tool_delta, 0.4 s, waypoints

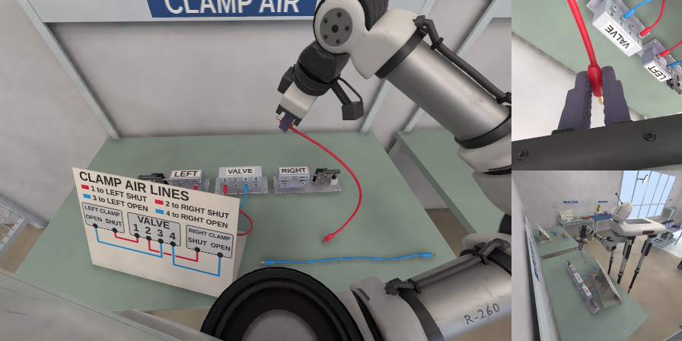R 69 264 371, -18 92 35, -53 21 -82, 12. Base. Head 16 49. Camera 626, 0 76 66, 100 0 0

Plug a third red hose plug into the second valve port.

R473561650484527503488 B500500500
